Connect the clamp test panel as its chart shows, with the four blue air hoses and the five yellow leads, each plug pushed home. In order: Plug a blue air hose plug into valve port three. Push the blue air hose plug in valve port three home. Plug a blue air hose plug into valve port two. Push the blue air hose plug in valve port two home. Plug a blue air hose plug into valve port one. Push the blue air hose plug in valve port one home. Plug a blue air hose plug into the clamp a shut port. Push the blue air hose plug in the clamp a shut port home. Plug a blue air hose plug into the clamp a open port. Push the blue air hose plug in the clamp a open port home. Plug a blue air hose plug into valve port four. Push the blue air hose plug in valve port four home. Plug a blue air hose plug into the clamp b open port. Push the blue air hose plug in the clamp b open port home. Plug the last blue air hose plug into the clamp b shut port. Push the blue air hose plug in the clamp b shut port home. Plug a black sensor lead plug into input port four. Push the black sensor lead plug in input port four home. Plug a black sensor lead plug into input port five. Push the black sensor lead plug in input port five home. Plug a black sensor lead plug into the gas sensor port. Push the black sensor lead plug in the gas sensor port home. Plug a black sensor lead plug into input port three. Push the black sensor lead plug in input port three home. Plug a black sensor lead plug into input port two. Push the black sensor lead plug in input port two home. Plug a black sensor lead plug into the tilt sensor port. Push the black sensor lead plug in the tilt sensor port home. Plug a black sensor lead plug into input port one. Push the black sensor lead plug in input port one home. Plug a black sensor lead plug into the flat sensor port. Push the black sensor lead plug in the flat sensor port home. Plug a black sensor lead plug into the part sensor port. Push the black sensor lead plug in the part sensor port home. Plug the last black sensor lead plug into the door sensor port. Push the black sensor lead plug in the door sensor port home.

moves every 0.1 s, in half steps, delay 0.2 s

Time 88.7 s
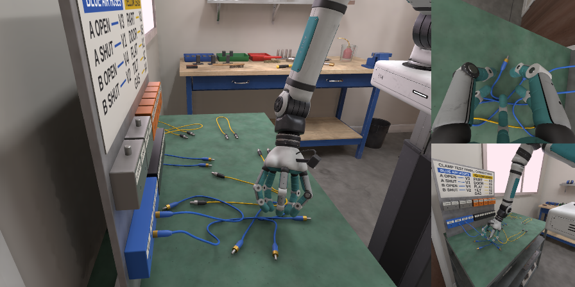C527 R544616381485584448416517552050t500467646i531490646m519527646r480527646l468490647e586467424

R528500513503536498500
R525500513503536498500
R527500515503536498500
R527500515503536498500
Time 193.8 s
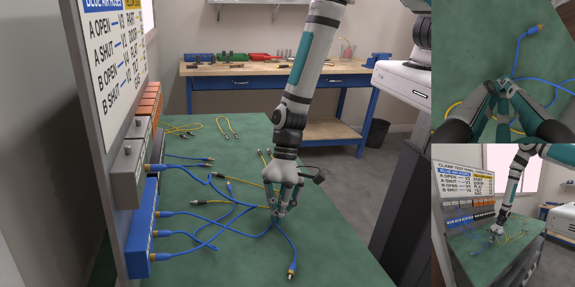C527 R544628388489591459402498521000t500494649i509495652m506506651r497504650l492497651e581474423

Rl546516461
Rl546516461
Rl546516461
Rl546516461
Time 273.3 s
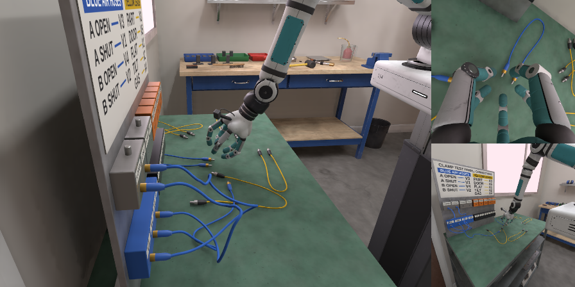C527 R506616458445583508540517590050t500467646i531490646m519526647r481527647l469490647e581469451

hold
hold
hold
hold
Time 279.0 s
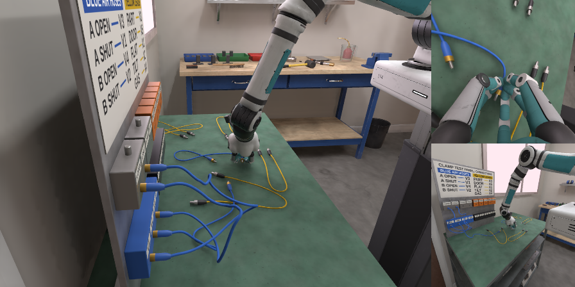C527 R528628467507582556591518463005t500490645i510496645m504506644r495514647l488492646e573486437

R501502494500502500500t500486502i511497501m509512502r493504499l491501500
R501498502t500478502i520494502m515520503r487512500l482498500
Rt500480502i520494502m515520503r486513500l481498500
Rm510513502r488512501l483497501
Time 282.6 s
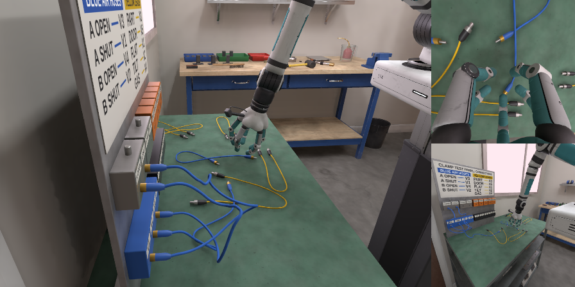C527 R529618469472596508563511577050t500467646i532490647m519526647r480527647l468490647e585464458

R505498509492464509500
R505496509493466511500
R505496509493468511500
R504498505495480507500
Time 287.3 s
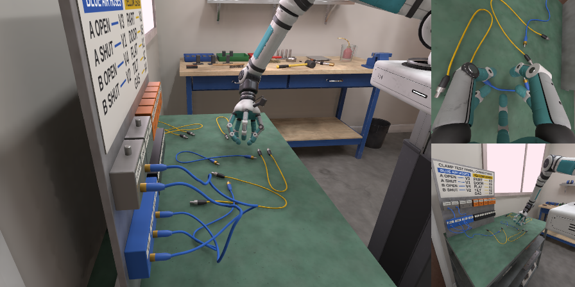C527 R530616478490574434409520537050t500467646i532490647m519526647r480527647l468490647e585485490

R503498485 B501493500
R505498481 B501491500
R504498479 B501490500
R504498479 B501489500
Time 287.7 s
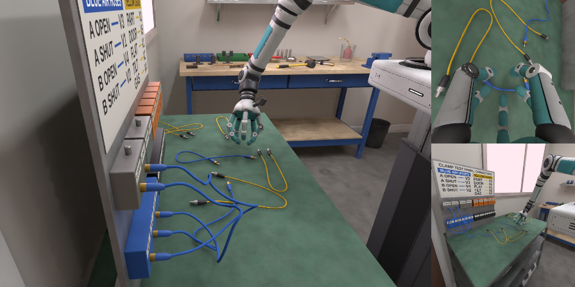C527 R530616479490574434409520537050t500467646i532490647m519526647r480527647l468490647e584484492

R503498478 B501488500
R504498476 B501488500
R505498473 B501487500
R505498471 B502486500
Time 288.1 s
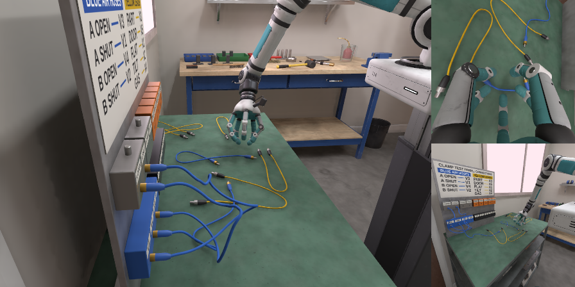C527 R530616479490574434409520537050t500467646i532490647m519526647r480527647l468490647e583483494

R505498471 B502485500
R505498471 B502485499
R505498468 B502484500
R505498468 B502484500
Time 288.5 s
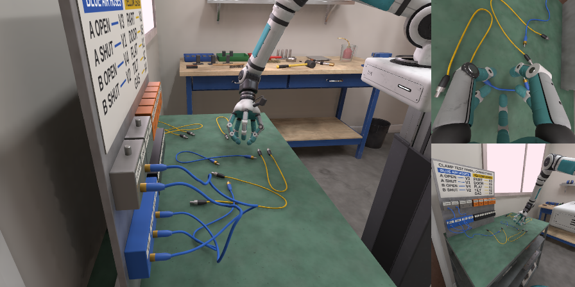C527 R530616479490574434409520537050t500467646i532490647m519526647r480527647l468490647e582481497

R505498468 B501484500
R505498468 B501484500
R507498467 B502483500
R505498468 B502483500
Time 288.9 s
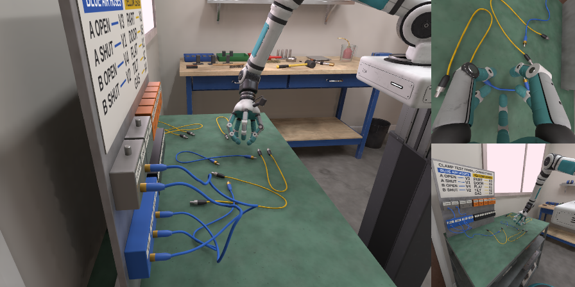C527 R530616479490574434409520537050t500467646i532490647m519526647r480527647l468490647e580479500

R505498468 B502483500
R504498466 B502483500
R505498468 B502483500
R507498469 B502484499
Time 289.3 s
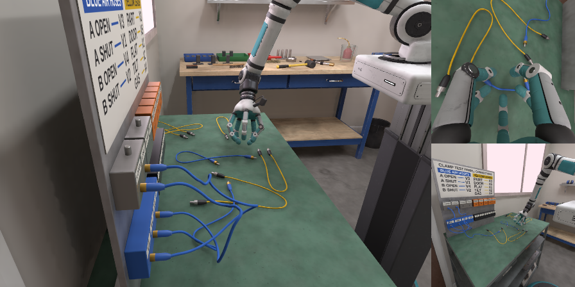C527 R530616479490574434409520537050t500467646i532490647m519526647r480527647l468490647e578478504

R505498468 B502485499
R504498469 B502485500
R505498471 B501485500
R505498473 B501486500
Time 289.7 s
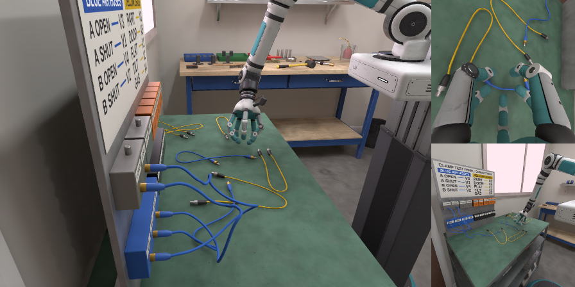C527 R530616479489574434410520537050t500467646i532490647m519526647r480527647l468490647e577477507

R506498475 B502486500
R506498475 B502487500
R503500478 B501488500
R504498479 B501489500
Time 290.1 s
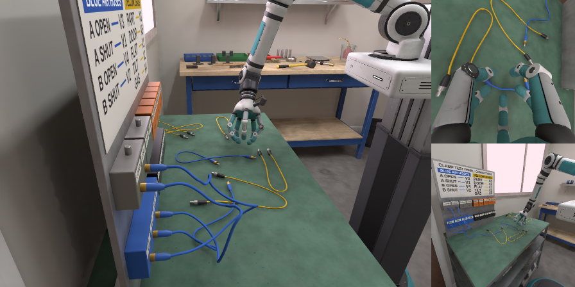C527 R530616479489574434410520537050t500467646i532490647m519526647r480527647l468490647e575476510

R505498481 B501490500
R503498485 B501492500
R503498485 B501493500
R502498486 B501493500
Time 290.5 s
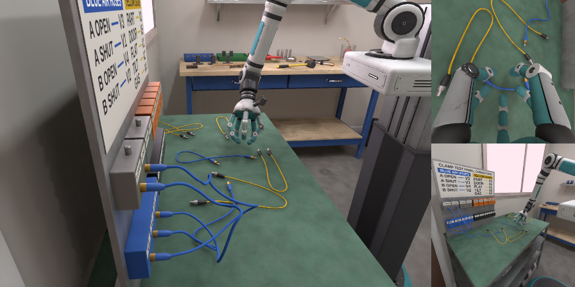C527 R530616479489574434409520537050t500467646i532490647m519526647r480527647l468490647e574475512

R504498489 B501494500
R505498493 B500495500
R503498495
R502498496 B500498500
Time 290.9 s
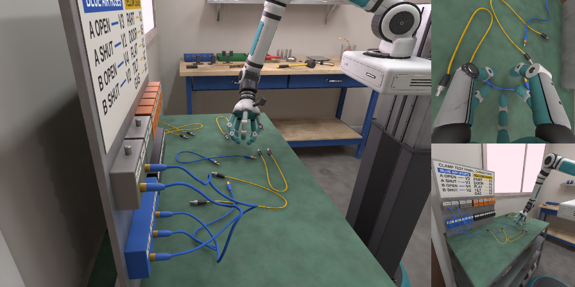C527 R530616479490574434409520537050t500467646i532490647m519526647r480527647l468490647e574475513

hold
hold
hold
hold
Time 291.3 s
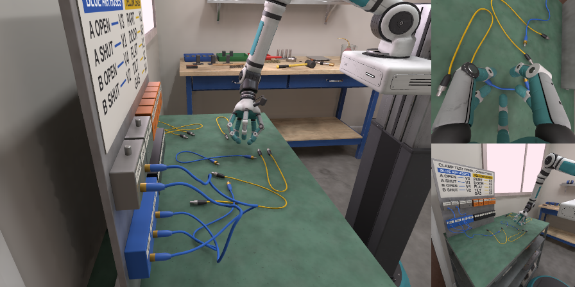C527 R530616479489574434410520537050t500467646i532490647m519526647r480527647l468490647e574475513

R504496499500484500500
R504494499500468500500
R503494498500464500500
R505496496500462500500
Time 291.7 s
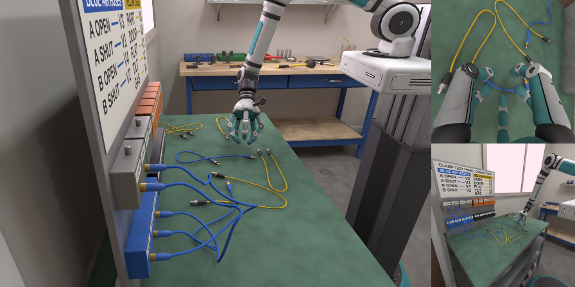C527 R531616479495574433407520530050t500467646i532490647m519526647r480527647l468490647e573475513

R506500498500462500500
R504502499500462500500
R503502498500464500500
R503504498500464500500
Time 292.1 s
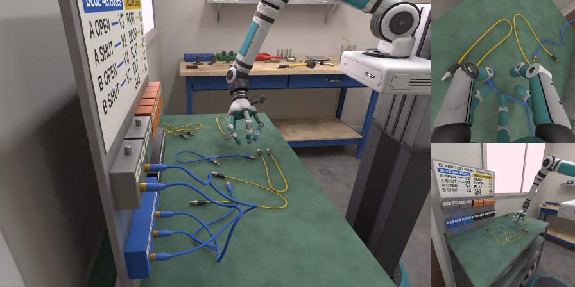C527 R532616479514574435402520503050t500467646i532490647m519526647r480527647l468490647e571479511

R502504499500462500500
R502504499500462500500
R502502499500464500500
R502504499500464500500
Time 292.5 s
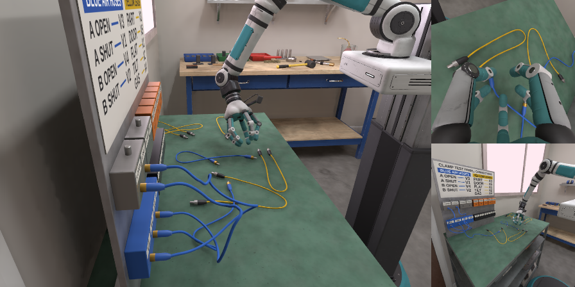C527 R532617478529574440404520478050t500467646i532490647m519526647r480527647l468490647e568484508

R503504500500462500500
R503504498500462500500
R503504498500464500500
R503506498500464500500
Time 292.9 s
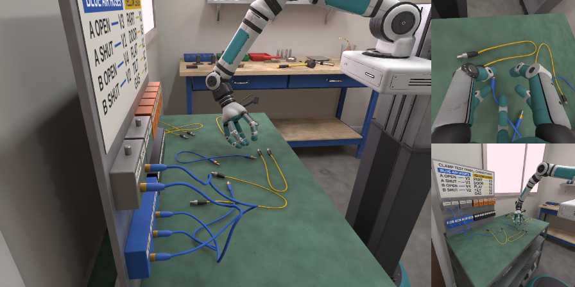C527 R533618478547574452416520450050t500467646i532490647m519526647r480527647l468490647e566490504

R503510498500466500500
R503512498500472500500
R504508499501484502500
R503502500501494502500
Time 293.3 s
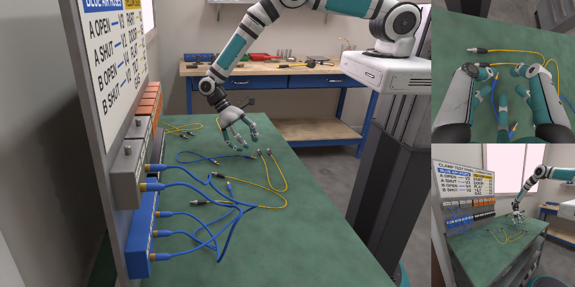C527 R534620478558574466432520430050t500467646i532490647m519526647r480527647l468490647e564495499

R501498502500498500500
hold
hold
hold
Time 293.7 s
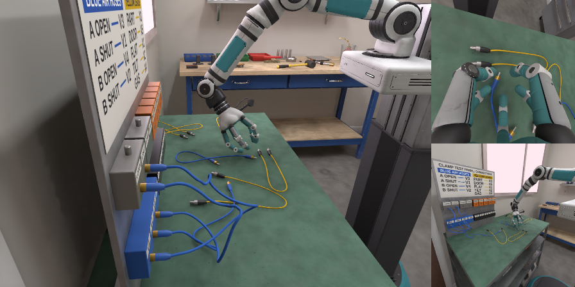C527 R534621478559574469436521426050t500467646i532490647m519526647r480527647l468490647e564497497

hold
hold
hold
R502498503
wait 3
R512514499500492500500
R518528496500486500500
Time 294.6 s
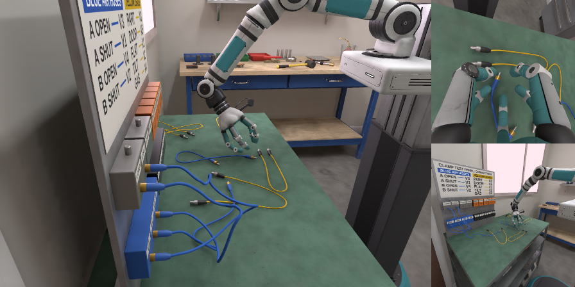C527 R534621478559574469436521426050t500467646i532490647m519526647r480527647l468490647e564497497

R518530496500490500500
R510524500
R506514501
R503504500
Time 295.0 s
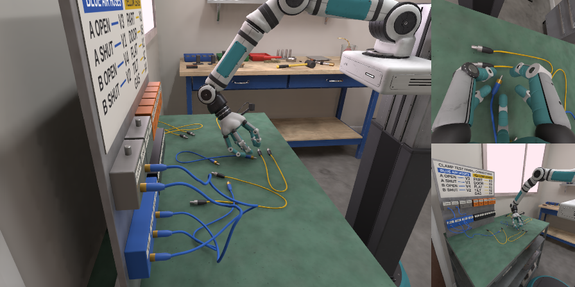C527 R536626477561574473441521422050t500467646i532490647m519526647r480527647l468490647e563500495

hold
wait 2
R501500502
hold
R501502502
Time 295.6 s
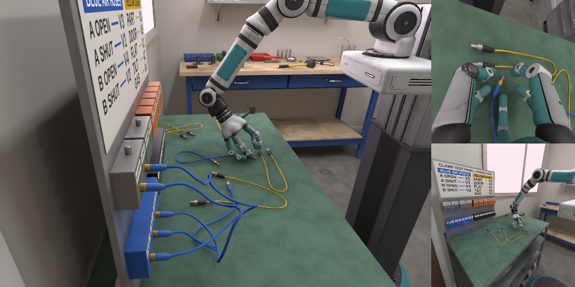C527 R537628477561574473441521422050t500467646i532490647m519526647r480527647l468490647e563502495

R501504502t500501500i498501500m499498500r501498500l502501500
R501504502t500505500i495502500m497496500r503496500l505502500
R504506502t500508500i492503500m495493500r505493500l508503500
R504508502t500510500i490503500m493491500r506491500l510504500
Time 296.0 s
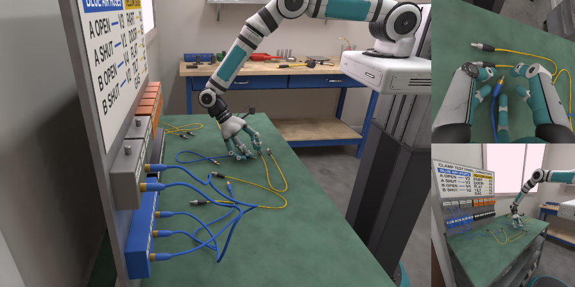C527 R537628477561574473441521422050t500467646i532490647m519526647r481527647l469490647e562503495

R503508500t500511500i489504500m493490500r506490500l511504500
R503506500t500511500i488504500m492490500r506490500l511504500
R503504500t500505500i495502499m497497499r502496500l504502500
Rt500507496i488504494m492490493r506489494l511505494
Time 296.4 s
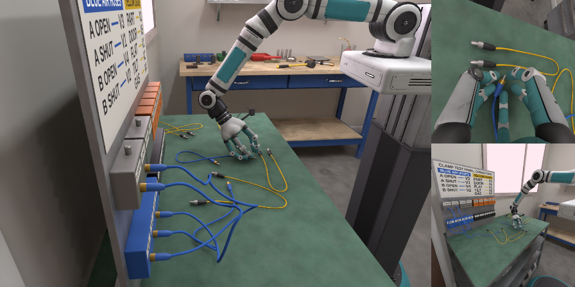C527 R536630477561574473441521422028t500478646i522493647m513518647r488519647l479493647e562504495

Rt500516490i477507484m485480484r513478484l524511484
Rt500524484i468510475m480472474r519469473l533514473
R501494502t500521486i473509477m483476477r517470473l531515473
R501480502r516471474l529515474
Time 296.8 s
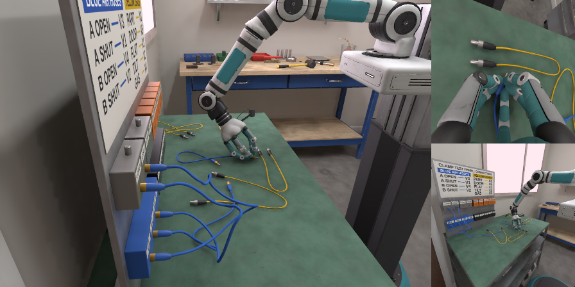C527 R537631477561574473441521422008t500488643i510496643m505508642r495514645l488492645e562505495

R503462500l529516474
R503444500t500514490i478508483m487482483r513475479l525514479
R502436503t500515490m487481483r514474479l526515479
R501456504i477508482m486481482r514474478l527515478
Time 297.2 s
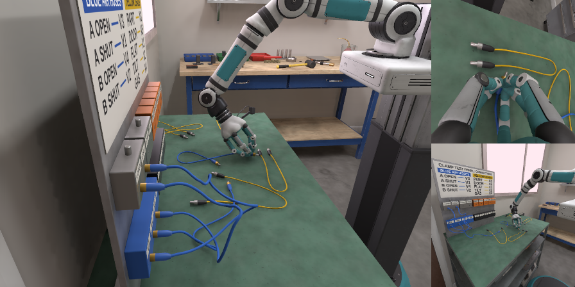C527 R537627477561574473441521422003t500491642i508497642m504506641r496513644l489492644e563501495

Rt500516489i476508481m486480481r514473477l527515477
Rt500518487i474509478m485478478r516471474l529516474
hold
hold
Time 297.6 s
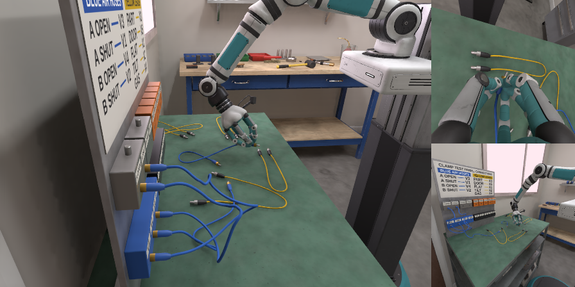C527 R537618477561574473441521422004t500491643i508497642m504506642r496513645l490492645e564494495

hold
hold
hold
hold
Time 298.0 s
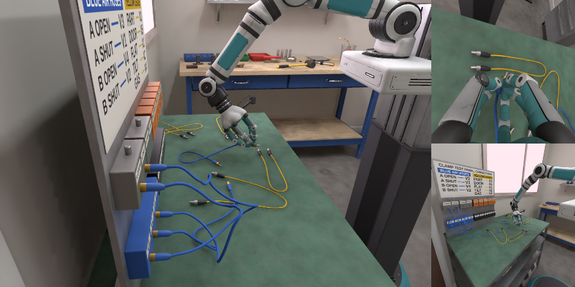C527 R536618477561574473441521422003t500491643i508497642m504506642r496513645l490492645e564494495

hold
hold
hold
hold
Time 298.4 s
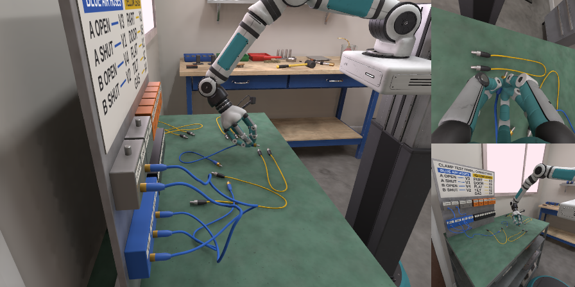C527 R536618477561574473441521422003t500491643i508497642m504506642r496513645l490492645e564494495

hold
hold
hold
hold
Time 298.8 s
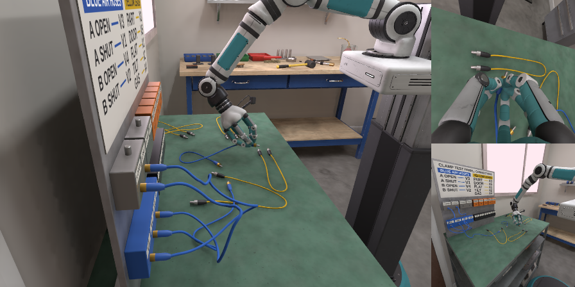C527 R536618477561574473441521422003t500491643i508497642m504506642r496513645l490492645e564494495

hold
R505480483500516503500
R507462464499532506500
R507456457501540507500
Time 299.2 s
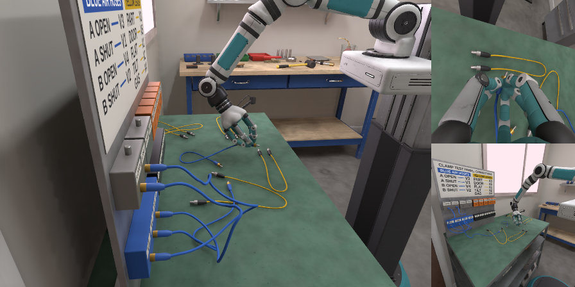C527 R536618477561574473441521422003t500491643i508497642m504506642r496513645l490492645e564494495

R506460459499542506500
R506462462499542506500
R504466464499544506500
R503468462501544504500
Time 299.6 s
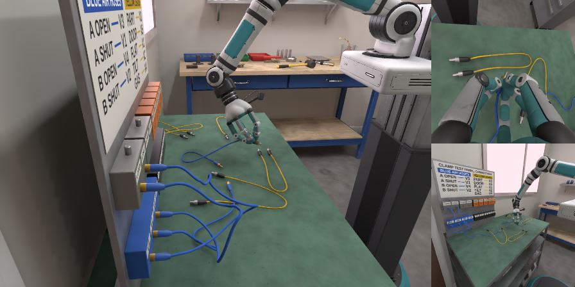C527 R537610468549577458421518441003t500491643i508497642m504506642r496513645l490492645e569481495

R503470462501542504500
R504470459502542503500
R502472458502544503500
R501472453502544503500
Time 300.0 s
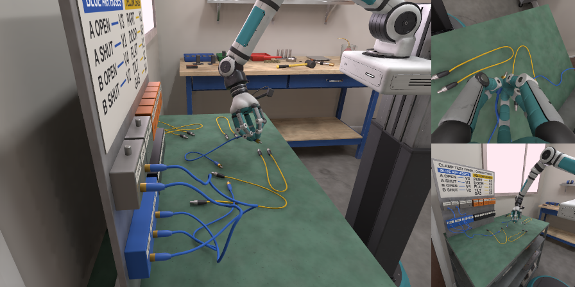C527 R537604459530579446406515470003t500491643i508497642m504506642r496513645l490492645e575470494

R500472452504542505500
R497474451507542505500
R495478451507542505500
R494482447507542505500
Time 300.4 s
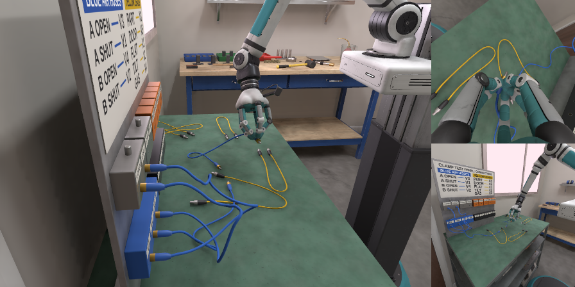C527 R536598448509581442401513502003t500491643i508497642m504506642r496513645l490492645e583460490

R491486443507542505500
R490490442508542504500
R492492441508542504500
R492490441508542501500
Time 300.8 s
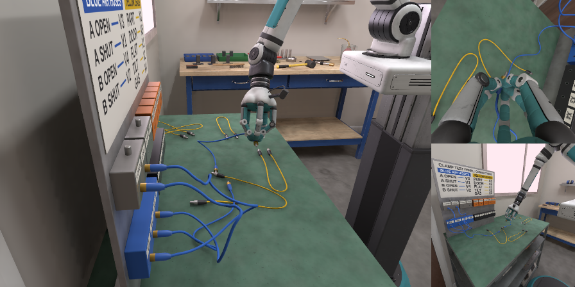C527 R534595436488584447406509534003t500491643i508497642m504506642r496512645l490492645e590453482

R492490441507542499500
R487492441506542501500
R484494444506542501500
R481494446502544503500
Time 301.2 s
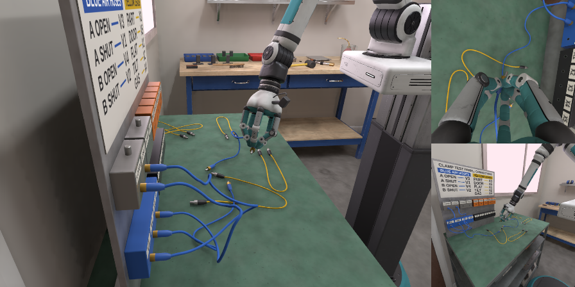C527 R531594423473587459422505563003t500491643i508497642m504506642r496512645l490492645e596452471

R482494448500542503500
R486496460498534504500
R488496471497526505500
R489498476497522505500
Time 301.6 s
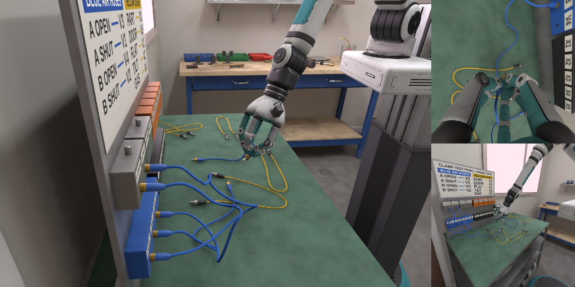C527 R527593411461588472446503584003t500491643i508497642m504506642r496512645l490492645e599454461

R487498474495522507500
R483500465493530508500
R475502456492538509500
R470506452489540509500
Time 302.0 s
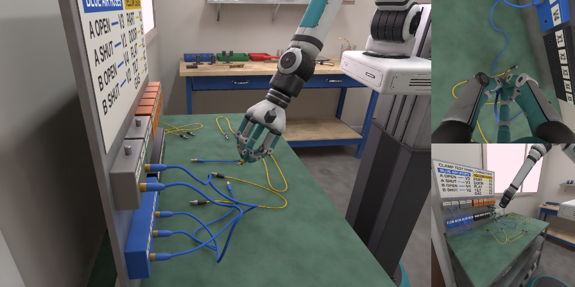C527 R524593405454586478463504593003t500491643i508497642m504505642r496512645l490492645e599457456

R464508454489540509500
R462510458489542509500
R460512458489540509500
R457512458488536507500
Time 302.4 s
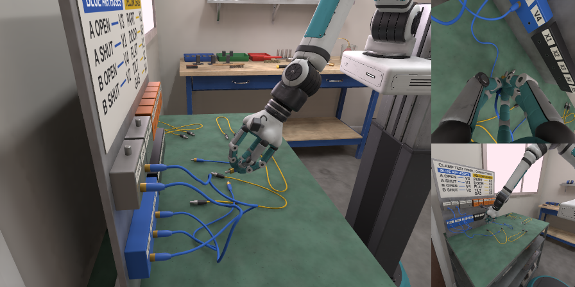C527 R516595395444582487491509599003t500491643i508497642m504505642r496512645l490492645e598464447

R451514460488532507500
R439516461492518503500
R430516463
R428514473
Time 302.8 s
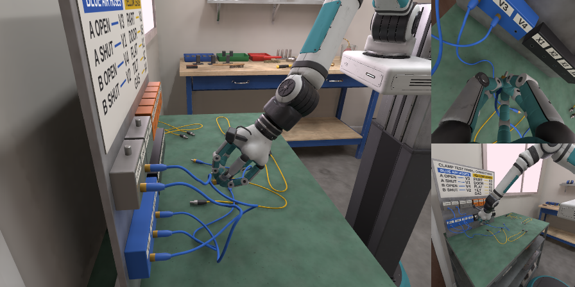C527 R506598385438578497518518597003t500491643i508497642m504505642r496512645l490492645e595477440

R431512483
R443508492
R458504495
R477500500
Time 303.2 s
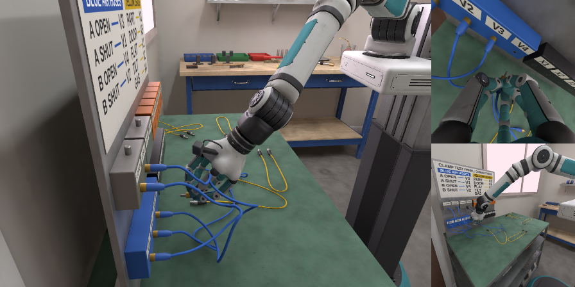C527 R490602379438578498521519596003t500491643i508497642m504505642r496512645l490492645e589493437

R492496503
R500496503
hold
hold
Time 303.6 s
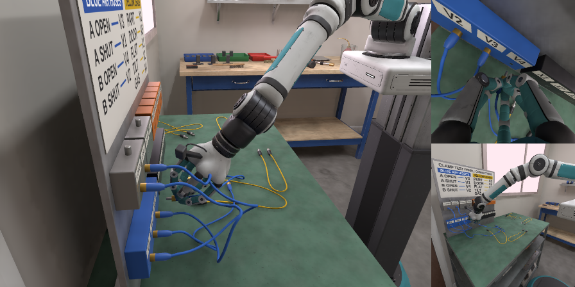C527 R484604378438578498520519596003t500491643i508497642m504505642r496512645l490492645e586499438

hold
hold
hold
hold
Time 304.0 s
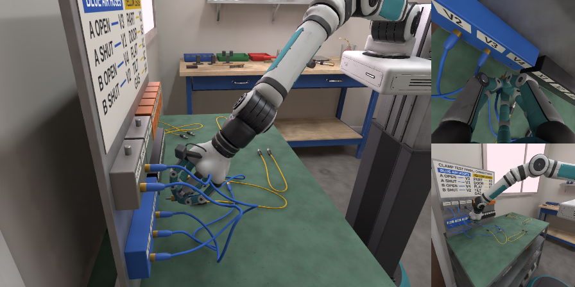C527 R484604378437578498520519596003t500491643i508497642m504505642r496512644l490492645e586499438

hold
R504494502
hold
hold
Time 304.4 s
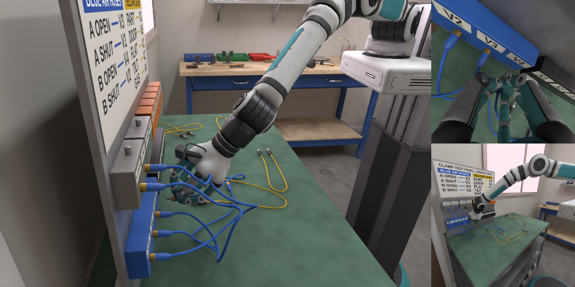C527 R484604378437578498520519596003t500491643i508497642m504505642r496512645l490492645e586499438

R502498503
hold
hold
hold
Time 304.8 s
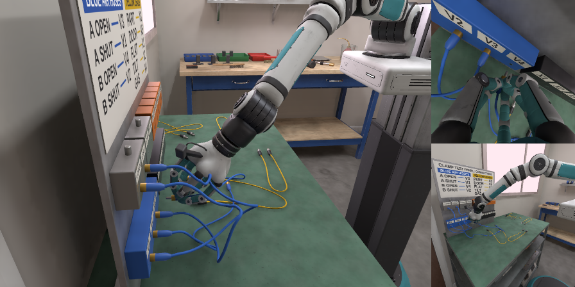C527 R484603378437578498520519596003t500491643i508497642m504505642r496512644l490492645e586498438

hold
hold
hold
hold
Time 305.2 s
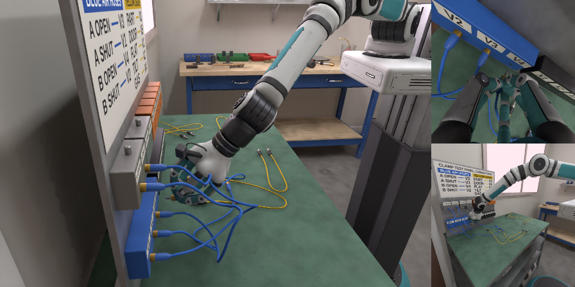C527 R484603378437578498520519596003t500491643i508497642m504505642r496512644l490492645e586498438

hold
hold
hold
hold
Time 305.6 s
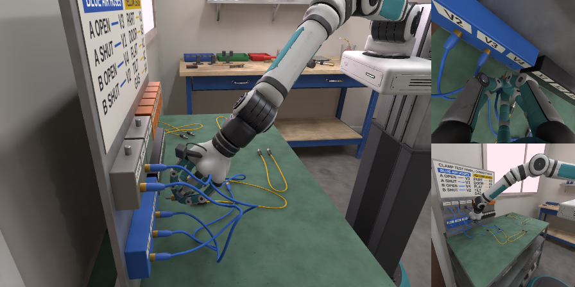C527 R484603378437578498520519596003t500491643i508497642m504505642r496512644l490492645e586498438

hold
hold
hold
hold
